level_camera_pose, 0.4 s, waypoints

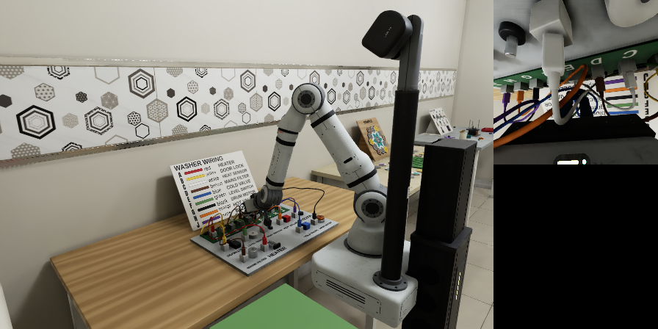R -6 526 1258, -38 57 73, -89 -1 -46, 12. Base. Camera 1415, -1 25 97, 100 3 0
R498631564462557573411499454012 B500500500

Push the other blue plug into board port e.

R498633564462558573411500454000
